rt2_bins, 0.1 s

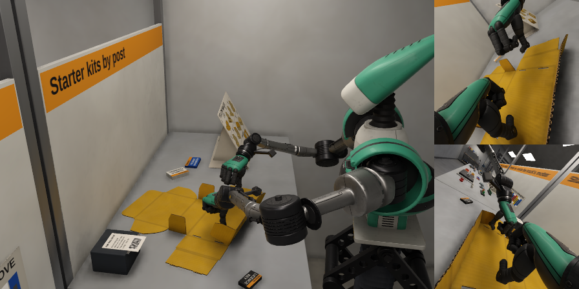R 491 -75 100, 12 39 -91, 27 87 41, 8, tips 16 16 107, 20 35 72, 6 44 74, -10 40 66, -21 39 60. L 514 34 48, 13 -16 -98, -61 77 -20, 8, tips 16 -16 107, 20 -35 72, 6 -43 74, -10 -40 66, -21 -39 60. Base. Camera 190 1163 809, 26 -89 -38, -96 -28 0

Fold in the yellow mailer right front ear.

0 110 120 129 129 127 124 233 128 128 128 128 128 128 128 128 128 128 128 128 128 128 128 124 128 120 128 128 128 234 128 128 128 128 128 128 128 128 128 128 128 128 128 128 128 128 128 128
